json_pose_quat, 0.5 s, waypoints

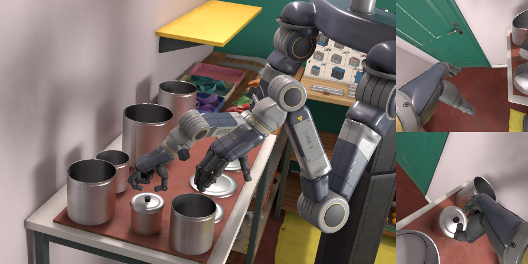R 541 -105 128, 0 0 -100, 96 -29 0, 18, tips 17 23 107, 17 69 108, 6 44 75, -10 40 66, -21 39 60. L 459 202 338, 0 0 -100, -100 0 0, 96, tips 15 12 123, 21 -106 124, 4 -106 125, -13 -107 122, -28 -104 102. Base. Camera 896 1106 910, -34 -84 -42, -94 33 9
{"right": {"position": [0.541, -0.105, 0.128], "rotation": [0.000, 0.802, 0.598, 0.000], "gripper": 0.018, "thumb": [0.017, 0.023, 0.107], "index": [0.017, 0.069, 0.108], "middle": [0.006, 0.044, 0.075], "ring": [-0.010, 0.040, 0.066], "little": [-0.021, 0.039, 0.060]}, "left": {"position": [0.459, 0.202, 0.338], "rotation": [0.001, 0.707, -0.707, -0.001], "gripper": 0.096, "thumb": [0.015, 0.012, 0.123], "index": [0.021, -0.106, 0.124], "middle": [0.004, -0.106, 0.125], "ring": [-0.013, -0.107, 0.122], "little": [-0.028, -0.104, 0.102]}, "base": [0.000, 0.000, 0.000]}

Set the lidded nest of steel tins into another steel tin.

{"right": {"position": [0.541, -0.105, 0.115], "rotation": [-0.001, 0.799, 0.601, 0.000], "gripper": 0.016, "thumb": [0.017, 0.025, 0.106], "index": [0.017, 0.068, 0.107], "middle": [0.006, 0.043, 0.074], "little": [-0.021, 0.039, 0.059]}}
